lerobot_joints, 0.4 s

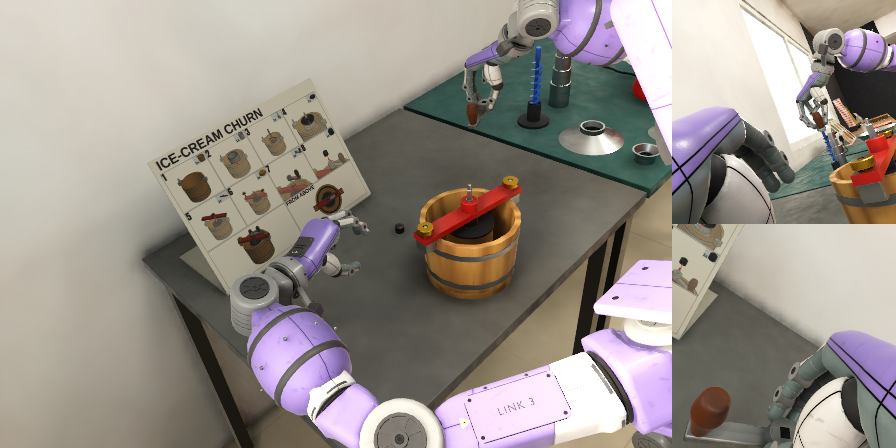R joints 140 38 -75 84 -110 89 -133, 651 -175 1006, 0 0 -100, 100 -6 0, 17, tips 15 30 124, 24 60 125, 6 64 125, -10 43 56. L joints 99 62 -50 71 154 -74 -64, 571 254 943, 4 -75 -67, -36 61 -71, 44, tips 15 -18 124, 23 -76 125, 7 -76 125, -10 -40 66. Torso joints 250. Base. Camera -19 678 1557, 66 -44 -61, -64 -76 -14
{"right_j1.pos": 139.8, "right_j2.pos": 38.0, "right_j3.pos": -75.2, "right_j4.pos": 84.2, "right_j5.pos": -110.4, "right_j6.pos": 88.9, "right_j7.pos": -133.3, "right_grip.pos": 17, "right_thumb_x.pos": 14.7, "right_thumb_y.pos": 30.3, "right_thumb_z.pos": 123.7, "right_index_x.pos": 23.8, "right_index_y.pos": 60.1, "right_index_z.pos": 124.7, "right_middle_x.pos": 5.8, "right_middle_y.pos": 64.0, "right_middle_z.pos": 125.1, "right_ring_x.pos": -10.0, "right_ring_y.pos": 42.9, "right_ring_z.pos": 55.8, "left_j1.pos": 99.1, "left_j2.pos": 61.7, "left_j3.pos": -50.1, "left_j4.pos": 71.3, "left_j5.pos": 153.5, "left_j6.pos": -73.6, "left_j7.pos": -64.0, "left_grip.pos": 45, "left_thumb_x.pos": 15.1, "left_thumb_y.pos": -17.7, "left_thumb_z.pos": 124.0, "left_index_x.pos": 23.3, "left_index_y.pos": -76.1, "left_index_z.pos": 125.4, "left_middle_x.pos": 6.7, "left_middle_y.pos": -76.5, "left_middle_z.pos": 124.9, "left_ring_x.pos": -9.9, "left_ring_y.pos": -40.4, "left_ring_z.pos": 65.9, "t1.pos": 249.7, "forward.pos": 0.0, "left.pos": 0.0, "turn_left.pos": 0.0}

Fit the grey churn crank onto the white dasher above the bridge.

{"right_j1.pos": 143.3, "right_j2.pos": 35.2, "right_j3.pos": -72.9, "right_j4.pos": 89.4, "right_j5.pos": -106.4, "right_j6.pos": 93.9, "right_j7.pos": -130.0, "right_grip.pos": 2, "right_thumb_x.pos": 15.8, "right_thumb_y.pos": 52.0, "right_thumb_z.pos": 116.1, "right_index_x.pos": 21.9, "right_index_y.pos": 51.6, "right_index_z.pos": 121.7, "right_middle_x.pos": 5.8, "right_middle_y.pos": 51.1, "right_middle_z.pos": 120.1, "right_ring_x.pos": -10.0, "right_ring_y.pos": 43.0, "right_ring_z.pos": 55.8, "left_j1.pos": 99.1, "left_j2.pos": 61.7, "left_j3.pos": -50.1, "left_j4.pos": 71.3, "left_j5.pos": 153.5, "left_j6.pos": -73.6, "left_j7.pos": -64.0, "left_grip.pos": 45, "left_thumb_x.pos": 15.6, "left_thumb_y.pos": -17.5, "left_thumb_z.pos": 124.0, "left_index_x.pos": 23.2, "left_index_y.pos": -76.5, "left_index_z.pos": 125.3, "left_middle_x.pos": 6.7, "left_middle_y.pos": -76.7, "left_middle_z.pos": 124.9, "left_ring_x.pos": -9.9, "left_ring_y.pos": -40.5, "left_ring_z.pos": 65.4, "t1.pos": 249.7, "forward.pos": -0.1, "left.pos": 0.1, "turn_left.pos": 0.0}
